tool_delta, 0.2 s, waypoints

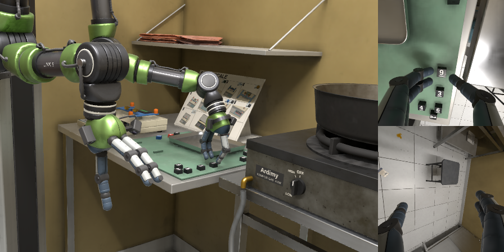R -98 275 690, 45 81 -38, 62 -58 -53, 126, tips 0 -75 146, 12 74 147, -12 74 147. L 99 380 1276, -5 100 7, 63 9 -77, 29, tips 0 24 145, 12 -22 147, -12 -23 147. Base. Camera 423, 1 21 98, 100 -5 0

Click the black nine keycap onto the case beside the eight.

R500500500500500500500t500500500i500500500m500500500 L501501513499500501501t500501500i500500500m500500500 B500500500
